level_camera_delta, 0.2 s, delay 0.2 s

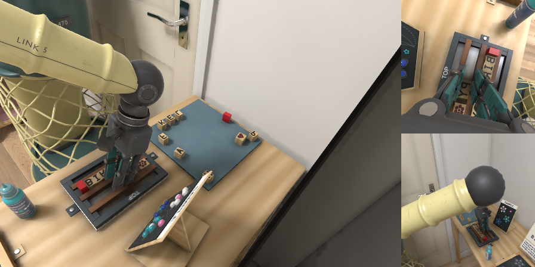R -140 487 327, -24 94 -25, -73 -1 69, 23. Camera 536, 7 71 70, 99 -10 0

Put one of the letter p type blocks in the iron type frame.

R507500508500500500491
